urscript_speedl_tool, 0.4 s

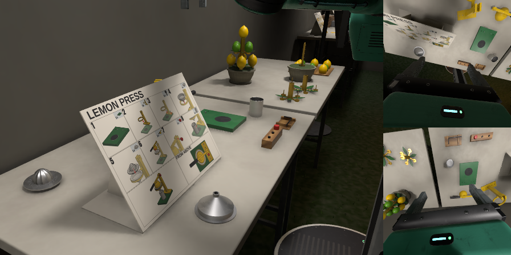R 271 51 1373, 0 100 0, -41 0 -91, 110. L 7 29 959, 0 100 0, 42 0 91, 110. Base. Camera 500, 0 39 92, 100 0 0

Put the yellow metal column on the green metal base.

speedl(in_tool([-0.011, -0.056, 0.159, 0.00, 0.00, 0.00]), a=5) # right
rq_move(0) # right
speedl(in_tool([0.074, 0.085, 0.109, 0.00, 0.06, 0.59]), a=5) # left
rq_move(106) # left
set_base([0.000, 0.000, 0.000])
